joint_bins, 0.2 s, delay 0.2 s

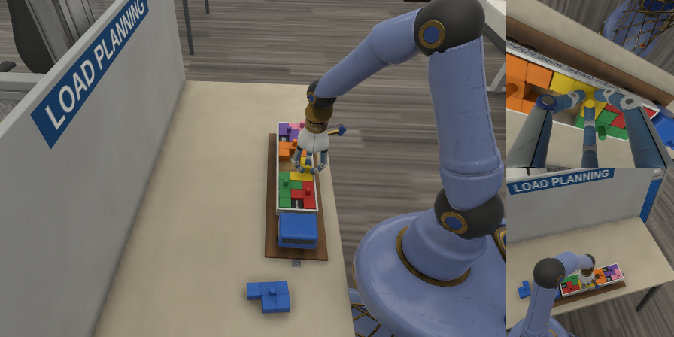R joints 47 25 -1 119 4 38 -137, 323 -287 98, 1 4 -100, 9 100 4, 17, tips 0 -16 146, 14 8 146, -15 9 146. Torso joints 589. Base. Camera 454 403 803, 4 -69 -72, -100 -6 1

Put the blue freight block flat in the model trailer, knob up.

121 110 132 141 127 126 132 52 128 128 128 128 128 128 128 128 128 128 128 128 128
